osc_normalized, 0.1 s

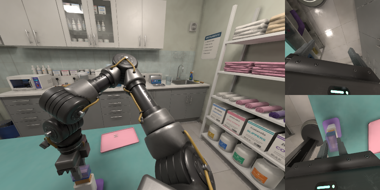R 405 -197 167, 0 0 -100, 62 -79 0, 29. L 445 442 263, 0 0 -100, 0 100 0, 110. Base. Head -64 20. Camera 91 -84 557, 41 -85 -34, -90 -44 0

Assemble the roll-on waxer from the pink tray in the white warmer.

[0.001, 0.000, 0.007, 0.000, 0.000, 0.000, 1.00, 0.000, 0.000, 0.000, 0.000, 0.000, 0.000, -1.00, 0.000, 0.000, 0.000, 0.000, 0.000]
